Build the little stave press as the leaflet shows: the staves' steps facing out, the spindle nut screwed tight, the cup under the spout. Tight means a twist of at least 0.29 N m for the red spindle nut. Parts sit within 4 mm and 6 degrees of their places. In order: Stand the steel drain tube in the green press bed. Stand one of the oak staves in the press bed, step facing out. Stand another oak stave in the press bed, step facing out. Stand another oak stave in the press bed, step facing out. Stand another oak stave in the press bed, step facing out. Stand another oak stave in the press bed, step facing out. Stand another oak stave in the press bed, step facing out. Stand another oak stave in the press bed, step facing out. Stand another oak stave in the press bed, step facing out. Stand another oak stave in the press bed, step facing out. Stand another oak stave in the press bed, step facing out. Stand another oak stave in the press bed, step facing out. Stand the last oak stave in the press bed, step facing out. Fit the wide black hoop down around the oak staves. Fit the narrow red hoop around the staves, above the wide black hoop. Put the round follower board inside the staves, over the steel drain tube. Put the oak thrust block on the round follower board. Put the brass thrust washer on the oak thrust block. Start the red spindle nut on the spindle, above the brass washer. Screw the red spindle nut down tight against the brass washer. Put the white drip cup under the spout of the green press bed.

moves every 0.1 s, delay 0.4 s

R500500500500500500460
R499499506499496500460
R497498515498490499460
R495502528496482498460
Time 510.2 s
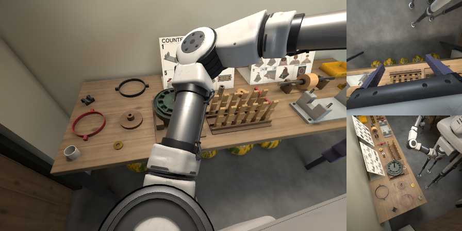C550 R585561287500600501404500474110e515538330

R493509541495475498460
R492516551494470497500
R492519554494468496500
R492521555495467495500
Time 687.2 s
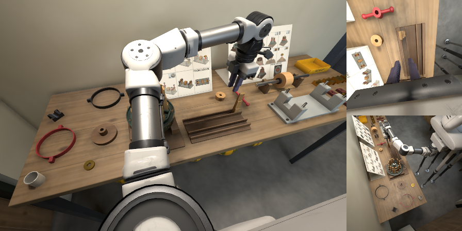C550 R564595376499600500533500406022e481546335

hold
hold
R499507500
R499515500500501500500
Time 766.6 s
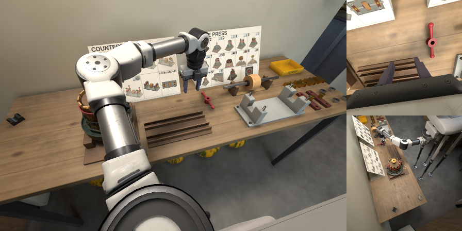C550 R523612391499600499595501531052e458550329

R514517505
R505507503
hold
R500500500
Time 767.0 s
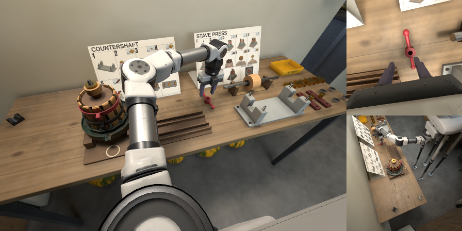C550 R543624398499600500595501532052e477559337

hold
R499503501
R497509504
R497514505
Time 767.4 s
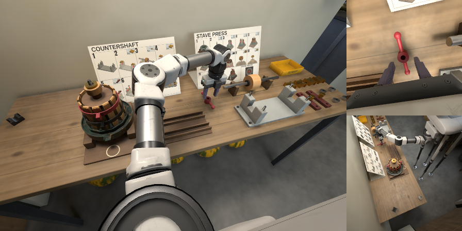C550 R547628400499600500595501532052e482562339

R498517503
R499516501
R500514501
R500510501
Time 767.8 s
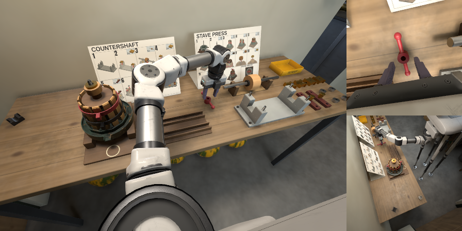C550 R546629400499600500595501532052e482563339

hold
hold
R500499500500499500460
R500500500500499500460
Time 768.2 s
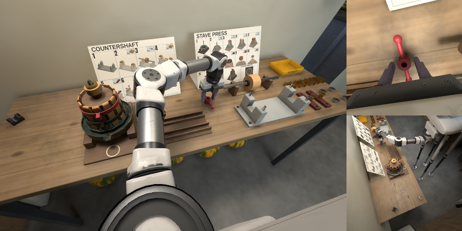C550 R546637401499600500595501532052e482566339

R500500500500500500460
R500500499500501500460
R500500500500500500466
hold
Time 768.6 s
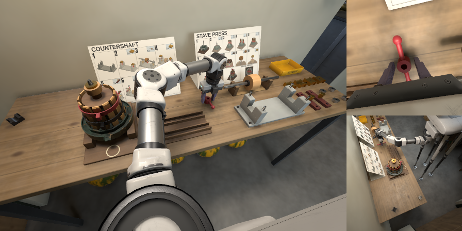C550 R546638401499600500595501532052e482567339

hold
hold
hold
hold
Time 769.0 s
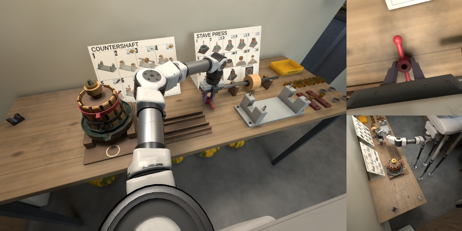C550 R546638401499600500595501532033e482567339

R499487500500502500500
R498473499500504500500
R490457497500508500500
R480449493500512500500
R467449489500514500500
R458456485500515500500
R451463482500515500500
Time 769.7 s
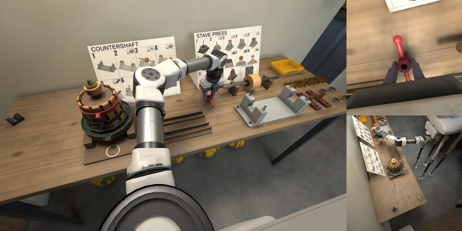C550 R545635401499600500595501531033e481564339

R447468480499515500500
R445471479499514500500
R444473480499514500500
R444474480500514500500
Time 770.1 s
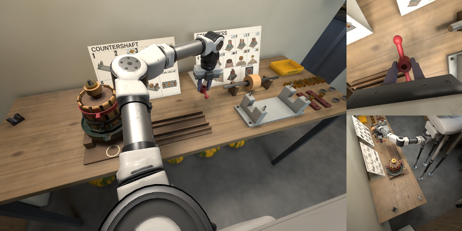C550 R533614397499600501599501511033e469553334

R445474479500514500500
R445473479500514500500e463495467
R444473480499514500500
R444474480499514500500
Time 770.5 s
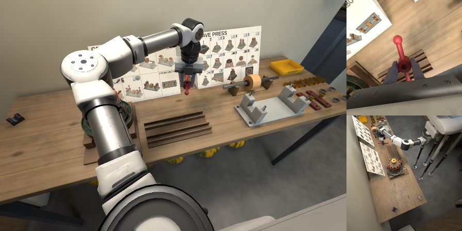C550 R514603389499600501600501493033e449546323

R444474480500515500500
R444473480500515500500
R444473480500514500500
R445474480500514500500
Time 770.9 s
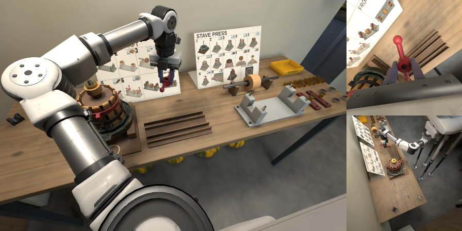C550 R488591380499600501596501471033e433543309

R444474480500514501500
R444474480499514501500
R444475480499514500500
R446477480500514500500
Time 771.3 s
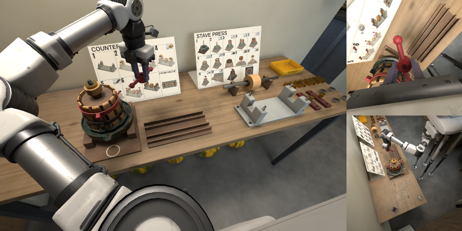C550 R465580371500600501587501451033e422542294

R449480481500513500500
R464492486500509501500
R480504493500505501500e496501489
R493507498e499498493
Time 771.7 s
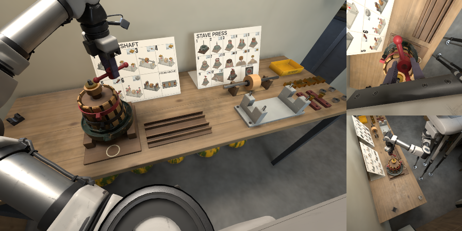C550 R443570363500600501575501434033e416541281

hold
hold
R500500500
hold
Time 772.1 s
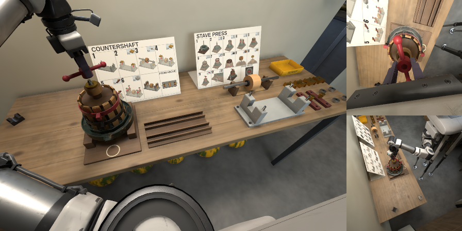C550 R428566357500600501566501425033e414542273

hold
R500503499
R500506499
R500508499
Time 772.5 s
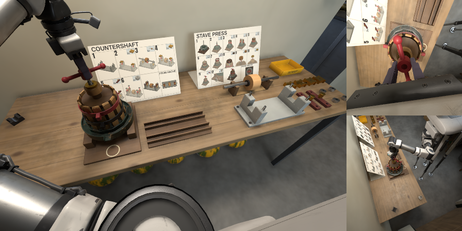C550 R427567356499600501565501424033e414541273

R500508500500501500500
R500505500500508500500
R500501500500517500500
R500500500500530500500e501496497
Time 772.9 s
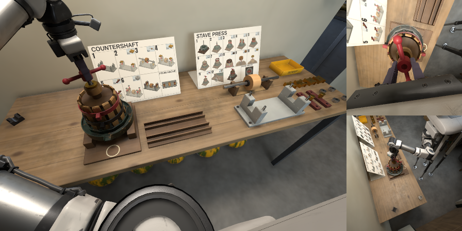C550 R427569356499600501565501424033e413542272

R500500500500540500500
R500500500500549500500e499503500
R500500500501555500500e500499499
R500500500501558500500
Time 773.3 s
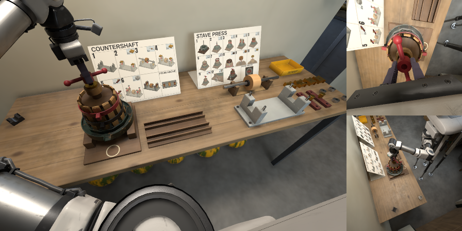C550 R426571356500600501556501417034e413544272

R500500500501558500500e501497498
R500500500501558500500e500498499
R500500500501557500500e499502500
R500500500501553500500e500499499
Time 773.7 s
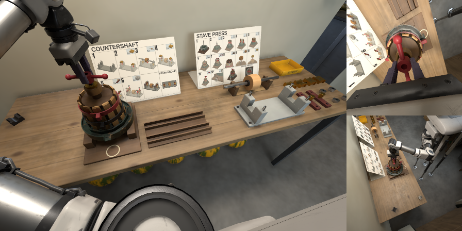C550 R427571356500600500493500400033e413543272

R500500500501546499500
R500500500501535499500
R500500500501525499500e499504501
R500500500500513499500
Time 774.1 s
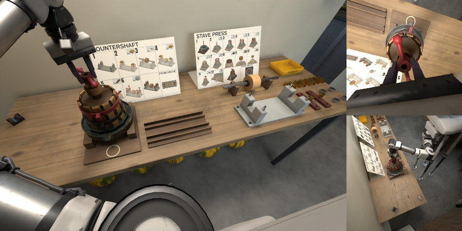C550 R426571356501600500428500431033e413543273

hold
R500500500500501499500
hold
hold
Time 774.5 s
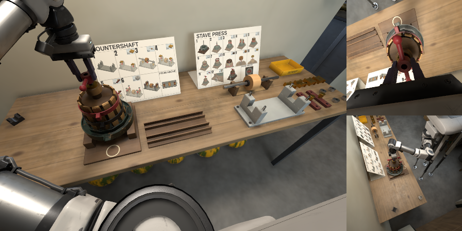C550 R426571356500600499401500487033e413543273

R500501500500500499514
R500501501500500499512
hold
hold
